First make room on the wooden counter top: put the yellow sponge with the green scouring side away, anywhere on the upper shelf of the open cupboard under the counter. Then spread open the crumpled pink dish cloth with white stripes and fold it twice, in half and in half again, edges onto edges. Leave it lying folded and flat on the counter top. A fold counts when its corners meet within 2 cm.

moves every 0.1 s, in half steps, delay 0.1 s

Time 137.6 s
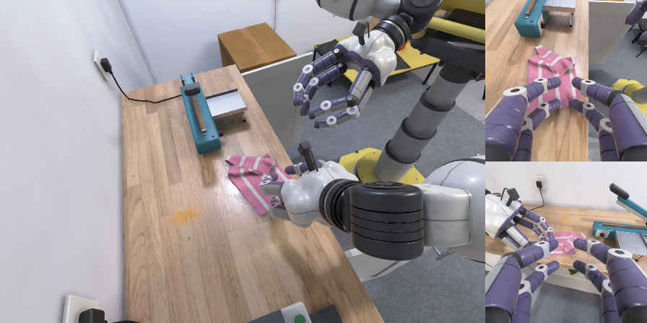C552 R538612375425550457451500587033t530471734i529529734m471529735r471471735e520553494 L519642336473573563592500540023t529524734i529476734m471475735r471524735e657592305

Lm500499500
hold
hold
L499510499t500495500i500504500m500504500r500496500
L497510497
L496510496t500495500i500505500r500495500
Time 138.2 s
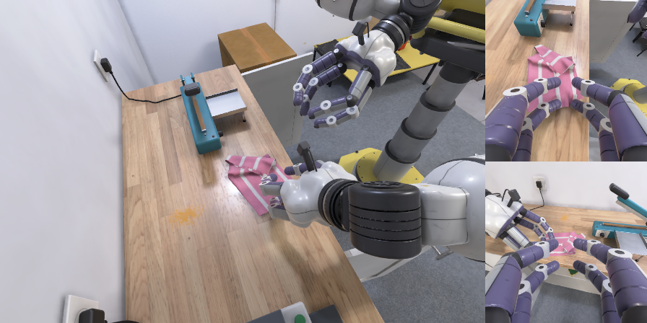C552 R538612375425550457450500587033t530471734i529529734m471529735r471471735e520553494 L519642336473574562592500540022t529523735i529476734m471477734r471525734e657592305

L494510497t500495500i500504500m500504501r500495500
L494510497t500495500i500504500r500494500
L494510497t500495500i500505500m500504501r500494500
L494510497t500495500i500505500m500504500r500494500
Lt500495500i500505500m500505500r500494499
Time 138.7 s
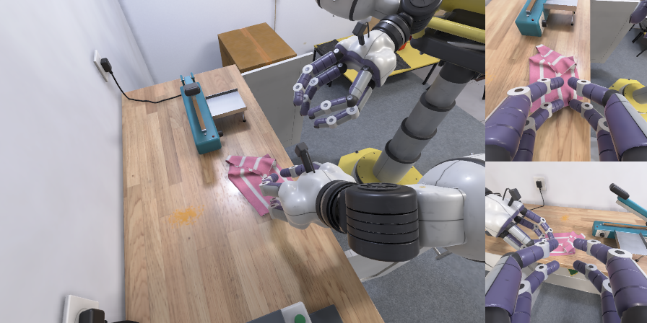C552 R538612375425550457451500587033t530471734i529529734m471529735r471471735e520553494 L518642335474574562592499540006t529515735i529483734m471483734r471520735e655591307

L496510498t500495500i500505500m500505500r500494499
L496510498t500495500i500505500m500505500r500494499
Lt500495500i500505500m500504500r500495500
Li500507499m500504500r500495500
Lt500496499i500508499m500504500r500495500
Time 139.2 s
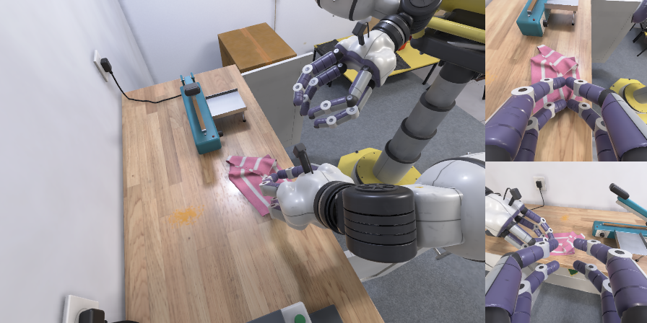C552 R538612375425550457451500587033t530471734i529529734m471529735r471471735e520553494 L517642335473574562592500540000t529509736i529487736m471490734r471514735e654591308

Lm500505500r500494499
Lm500501500r500493499
L499512501500500500500t500495498i500506497m500502499r500497498
L499512501t500492497i500510496m500506497r500493497
L499504501t500485494i500520491m500517493r500483493
L499494501t500476488i500534483m500529485r500469485
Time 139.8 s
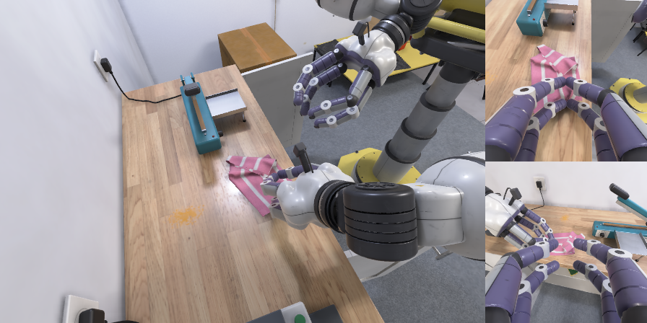C552 R538612375425550457450500587033t530471734i529529734m471529735r471471735e520553494 L517642335473574561592500540000t529509736i529488737m471490735r471514735e654590308

L497480500501496501500t500468482i500546473m500541476r500458476
L494468500504490502500r500459476
L493466498504484502500
L492470497506480503500
L494478497506484503500r500460477
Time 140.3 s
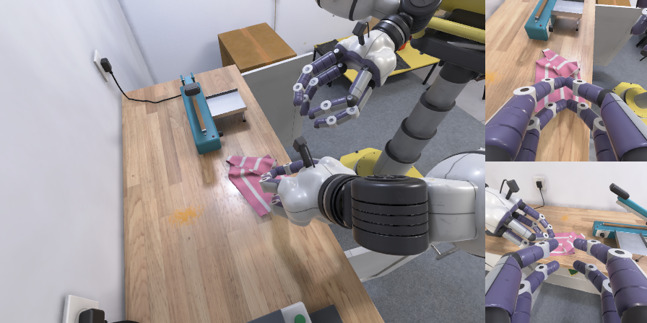C552 R538612375425550457450500587033t530471734i529529734m471529735r471471735e520553494 L516636335469573560589500546000t529507735i529489736m471493734r471510734e657589305

L497490497t500502499i500502498m500498501r500501500
Lt500503499i500501498m500497501r500501500
Lt500503499i500500499r500501500
Lt500489494i500517491m500515492r500483492
Lt500490495i500515493m500514493r500485493
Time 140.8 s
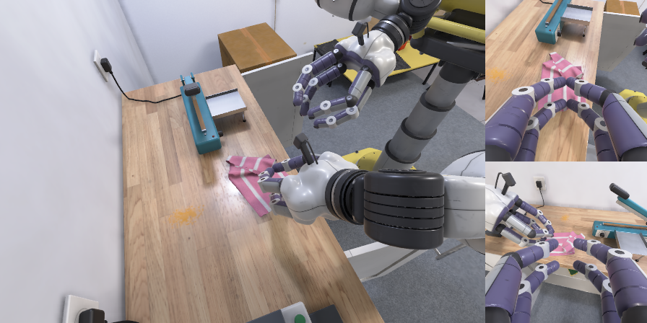C552 R538612375425550457450500587033t530471734i529529734m471529735r471471735e520553494 L514633334464572560585499552000t529511735i529488735m471489735r471513735e660590301

Lt500500497i500504496m500503496r500496496
Lt500514500i500487500m500486500r500512500
Lt500522501i500477501m500477501r500522501
Lt500519502m500479502
Li500488501r500511501
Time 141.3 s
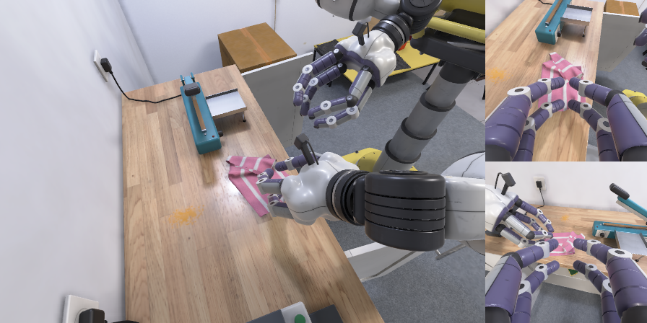C552 R538612375425550457450500587033t530471734i529529734m471529735r471471735e520553494 L514633334464572560585500552019t529523734i529479734m471479733r471521733e660590301

Lt500502500i500497500m500496500
hold
Lt500499500m500501500
Li500501500r500499500
Lt500499500
hold
Lt500499500i500501500m500501500
L501502501t500506500i500494500m500494500r500506500
L505508506503504500500
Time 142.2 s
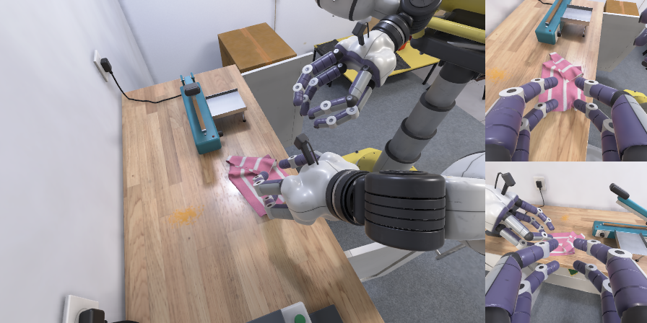C552 R538612375425550457450500587033t530471734i529529734m471529735r471471735e520553494 L514633334464572560585500552037t529531734i529469735m471469734r471531734e660590301

L511514509508508500500
L512518510511510500500
L510520510508510500500
L505522509507508499500
L504522507
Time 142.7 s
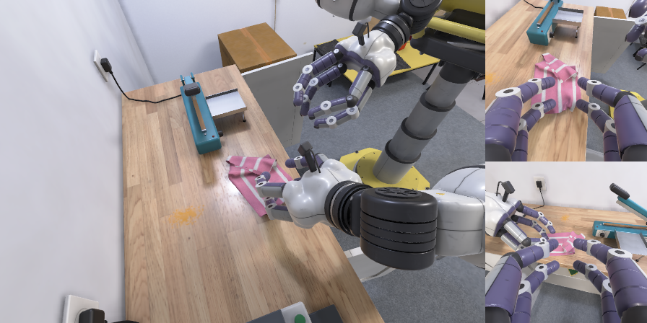C552 R538612375425550457450500587033t530471734i529529734m471529735r471471735e520553494 L517637337468567567589497546049t529538735i529463735m471463734r471537734e659594302

L501522501
L501518499
L500512500
hold
hold
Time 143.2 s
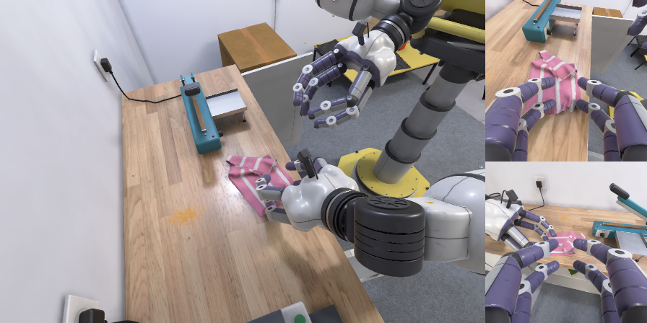C552 R538612375425550457450500587033t530471734i529529734m471529735r471471735e520553494 L517641338469566568589496545049t529538735i529463735m471463734r471537734e659597304

L499502499t500495500i500505500m500504501r500495500
L496502498
L494502497t500495500i500505500m500504500r500495500
L494502497t500495500i500505500m500506500r500495500
L494502497t500495500i500505500m500505500r500495500
L496502498t500495500i500505500m500505500r500495500
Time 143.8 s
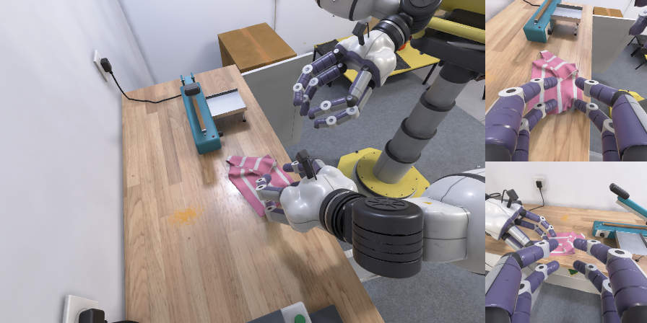C552 R538612375425550457451500587033t530471734i529529734m471529735r471471735e520553494 L516641337469566568589496545037t529531735i529468735m471468735r471531734e657596305

L496502498t500495500i500505500m500505500r500495500
L496502498t500495500i500505500m500505500r500495500
R500500500 L494502497t500495500i500505500m500505500r500495500
L494502497t500495500i500505500m500505500r500495500
L494502497t500495500i500505500m500505500r500495500
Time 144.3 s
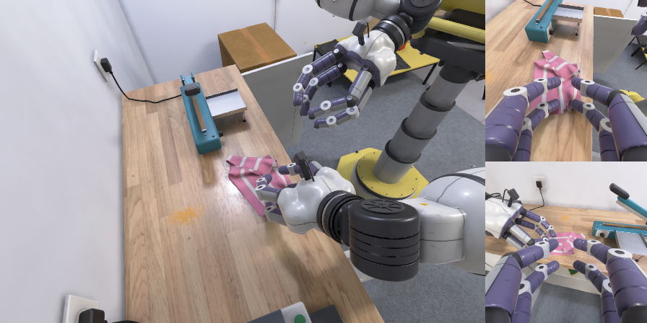C552 R538612375425550457451500587033t530471734i529529734m471529735r471471735e520553494 L515641336469566568589496545021t529523734i529476735m471474735r471524735e655595307

L496502498t500495500i500505500m500505500r500495500
L494502497t500495500i500505500m500506500r500495500
L493502498t500495500i500505500m500506500r500495500
L493502498t500495500i500506500m500506500r500495500
L496502498t500495500i500506500m500506500r500495500
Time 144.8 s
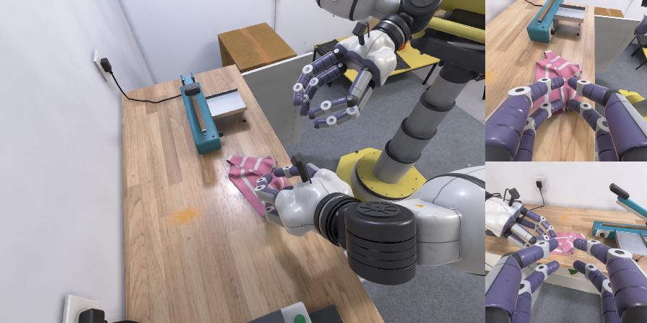C552 R538612375425550457451500587033t530471734i529529734m471529735r471471735e520553494 L514641335469566568589496545005t529514734i529484735m471482735r471517735e653594309

L494502497t500495500i500506500m500505500r500494500
Lt500495500i500506500m500506500r500494500
L496502498t500494499i500507499m500506499r500494499
Lt500495499m500506499r500492499
L499502501i500507498m500507499r500497499
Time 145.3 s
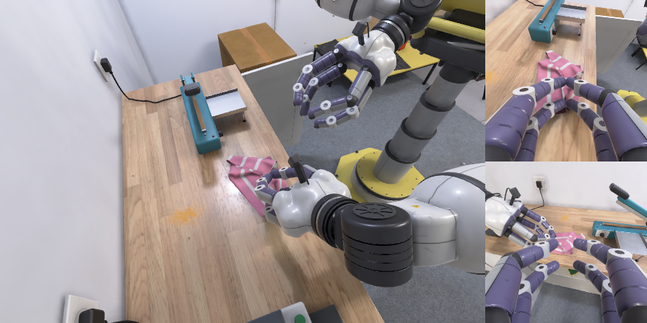C552 R538612375425550457450500587033t530471734i529529734m471529735r471471735e520553494 L513641335469566568589496545000t529510736i529488737m471488736r471512736e651593312

Lt500491496i500514494m500512495r500487494
Lt500481490i500528486m500526487r500473486
Lt500471485i500541477m500538478r500459477
Lt500469483i500545474m500542475r500456474
L500492500r500456475
